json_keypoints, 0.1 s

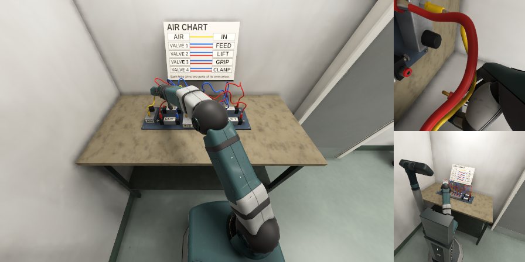R 770 391 1008, 87 -15 -47, 17 99 0, 0, tips 18 35 106, 19 56 107, 6 44 63. Base. Head 0 49. Camera 18 173 1473, 66 0 -75, -1 -100 0
{"arm": {"points": [665.3, 409.0, 1064.8, 768.0, 381.3, 1008.3, 771.4, 401.1, 1008.3], "thumb": [17.5, 35.2, 105.8], "index": [18.8, 56.5, 107.5], "middle": [6.5, 43.9, 63.3]}, "base": [0.0, 0.0, 0.000], "head": [-0.007, 0.849]}

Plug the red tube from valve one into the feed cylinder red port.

{"arm": {"points": [665.4, 409.2, 1028.7, 768.0, 381.4, 972.1, 771.5, 401.4, 972.2], "thumb": [20.4, 55.5, 92.7], "index": [22.8, 37.1, 93.7], "middle": [6.5, 44.0, 63.2]}, "base": [0.1, 0.0, 0.000], "head": [-0.008, 0.849]}
